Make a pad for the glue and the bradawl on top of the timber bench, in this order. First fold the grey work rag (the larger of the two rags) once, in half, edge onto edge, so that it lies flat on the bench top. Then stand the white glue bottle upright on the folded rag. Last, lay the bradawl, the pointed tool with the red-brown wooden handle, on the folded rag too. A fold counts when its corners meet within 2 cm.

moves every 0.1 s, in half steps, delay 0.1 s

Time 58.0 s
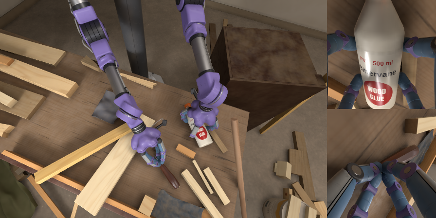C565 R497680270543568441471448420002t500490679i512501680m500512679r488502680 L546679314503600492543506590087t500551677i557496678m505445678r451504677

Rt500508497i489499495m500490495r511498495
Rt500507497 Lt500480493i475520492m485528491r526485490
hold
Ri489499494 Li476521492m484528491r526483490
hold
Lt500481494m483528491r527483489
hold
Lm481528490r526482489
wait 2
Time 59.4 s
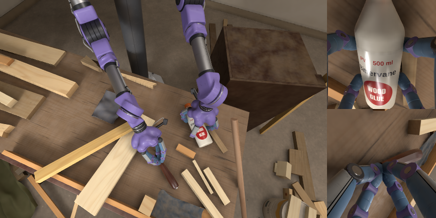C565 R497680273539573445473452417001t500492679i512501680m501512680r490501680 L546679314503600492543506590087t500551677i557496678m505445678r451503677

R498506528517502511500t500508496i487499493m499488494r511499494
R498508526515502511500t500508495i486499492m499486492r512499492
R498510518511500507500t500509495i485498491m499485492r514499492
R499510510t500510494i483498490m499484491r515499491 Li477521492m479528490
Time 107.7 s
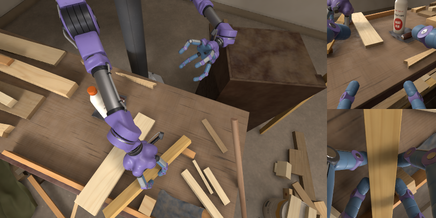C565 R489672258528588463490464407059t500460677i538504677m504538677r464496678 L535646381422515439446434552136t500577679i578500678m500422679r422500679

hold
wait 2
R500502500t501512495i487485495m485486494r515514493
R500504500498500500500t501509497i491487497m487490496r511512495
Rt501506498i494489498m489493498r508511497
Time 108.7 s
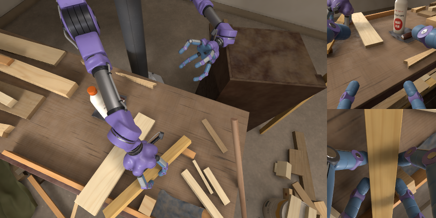C565 R490672257528588462490463408061t500460678i541504678m504540678r464496678 L535646381422515439446434552136t500577679i578500678m500422679r422500679

Ri498493499r502507499
Rt500501500m493497499
R500498500
Rm493497499
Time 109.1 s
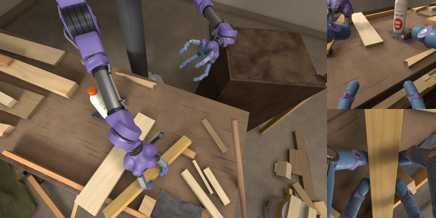C565 R490672257528588462491463408062t500459678i542503678m504541678r463497678 L535646381422515439446434552136t500577679i578500678m500422679r422500679

R500500500
hold
R500502500t500501500i498497500m496498500r502504500
R500504500t500501500i500499500m499500500r500501500
R498504500500500502500t500498500i502500500m500502500r498500500
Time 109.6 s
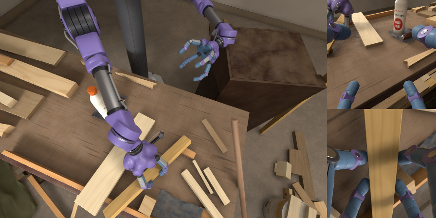C565 R490672257528588462490463408063t500459678i543502678m503542679r462497678 L535646381422515439446434552136t500577679i578500678m500422679r422500679

Rt500496500i504500500m500503500r496500500
R500502500t500491500i508499500m499508500r489501500
Rt500478500i521498500m497522499r477502500
Rt500474499i519498500m496525498r478502500
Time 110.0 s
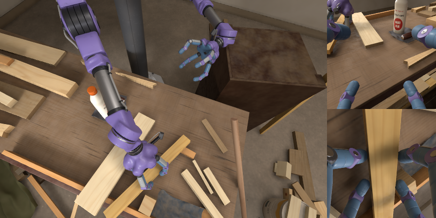C565 R489673257527588462491463408078t500451678i549502679m503548679r454497678 L535646381422515439446434552136t500577679i578500678m500422679r422500679

Rt500487500i512498500m497514500r485502501
Rt500499500m499503500
Rt500504501
hold
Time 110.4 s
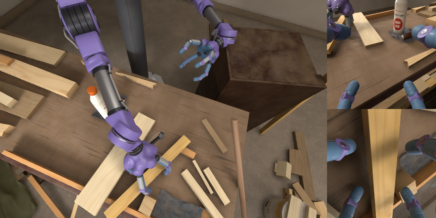C565 R489673257527588462491463408112t500434678i565500679m500566679r436499679 L535646381422515439446434552136t500577679i578500678m500422679r422500679

hold
hold
R500498500
hold
hold
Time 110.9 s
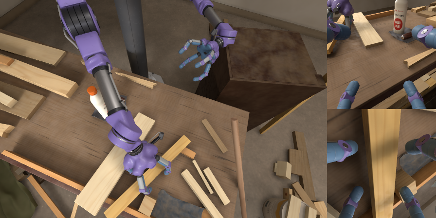C565 R489672257527588462491463408110t500435679i565500679m500565679r435499679 L535646381422515439446434552136t500577679i578500678m500422679r422500679

R500500502
hold
R498498502
R498496500
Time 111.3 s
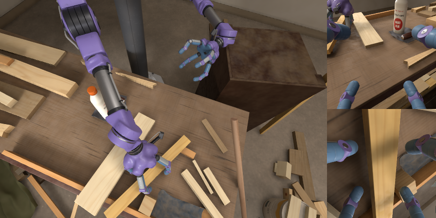C565 R489672258527588462491463408110t500435679i565500679m500565679r435499679 L535646381422515439446434552136t500577679i578500678m500422679r422500679

R498496502
R498496502
R498496502
R498494500
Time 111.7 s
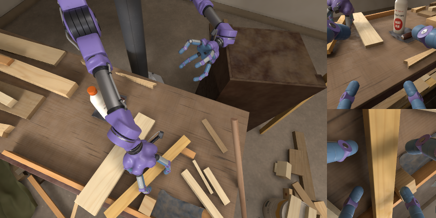C565 R489672258527588462491463408110t500435679i565500679m500565679r435499679 L535646381422515439446434552136t500577679i578500678m500422679r422500679

R498492502
R498488504
R497482506
R497474506
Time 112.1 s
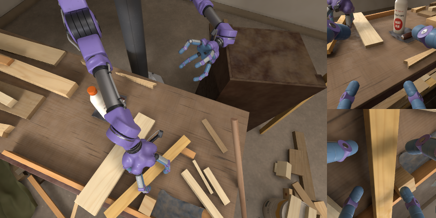C565 R488669259527588462491463408110t500435679i565500679m500565679r435499679 L535646381422515439446434552136t500577679i578500678m500422679r422500679

R495470508
R493466509
R485460509
R474448506
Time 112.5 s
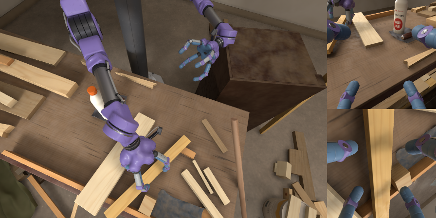C565 R487662261527588462491463408110t500435679i565500679m500565679r435499679 L535646381422515439446434552136t500577679i578500678m500422679r422500679

R462436505
R450428504
R432436502502504498500
R409456497504514498500
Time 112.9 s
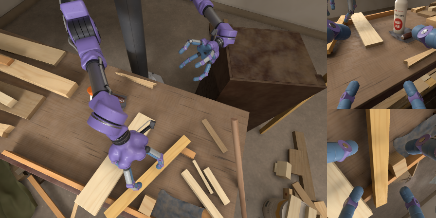C565 R478649262527588461490462408110t500435679i565500679m500565679r435499679 L535646381422515439446434552136t500577679i578500678m500422679r422500679

R393474495504520498500
R385482495502520498500
R384482500502520498500
R384480506502520498500
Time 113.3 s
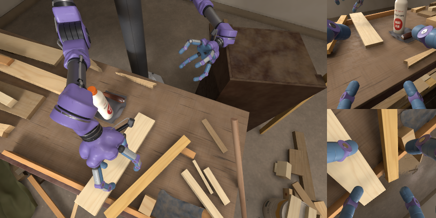C565 R456643261524588459477464410110t500435679i565500679m500565679r435499679 L535646381422515439446434552136t500577679i578500678m500422679r422500679

R387476513502520498500
R389472521502518500500
R392466527500518502500
R396462533500516504500
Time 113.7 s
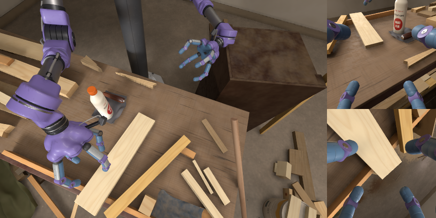C565 R432637265518588456464465414110t500435679i565500679m500565679r435499679 L535646381422515439446434552136t500577679i578500678m500422679r422500679

R407462538500514504500
R429466534500510504500
R452476526500506504500
R477488514
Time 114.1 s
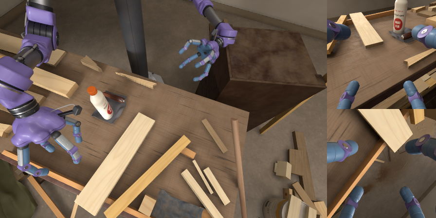C565 R414629272512588454458462418110t500435679i565500679m500565679r435499679 L535646381422515439446434552136t500577679i578500678m500422679r422500679

hold
hold
L492498473497504482500t500496500i496500500m500504500r504500500
L483492443493508464500t500488500i487500500m500512500r512500500
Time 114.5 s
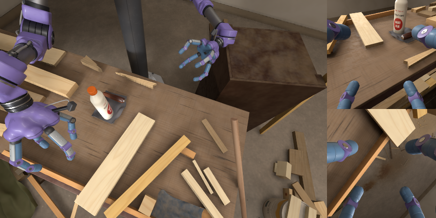C565 R412629273511588454457463418110t500435679i565500679m500565679r435499679 L534646380422516439445434552136t500577679i578500678m500422679r422500679

L485484415492508449500t500488500i487500500m500512500r512500500
L494476400491506439500t500488500i488500500m500512500r512500500
L509460391493500434500t500489500i488500500m500512500r512500500
L523448392495494434500t500488500i488500500m500512500r512500500
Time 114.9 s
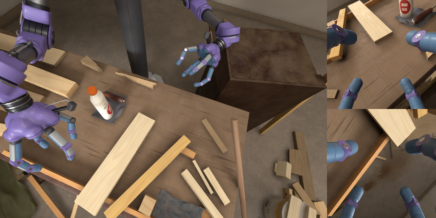C565 R412629273511588454457463418110t500435679i565500679m500565679r435499679 L533643362430540441428463559107t500562679i563500678m500436679r436500679

L536434401495490438500t500499500i499500500m500502500r501500500
L543424410495486444500t500493498i491500498m500510498r510500498
L548416422496480448500t500497500i496500500m500505500r505500500
L551408432496478452500
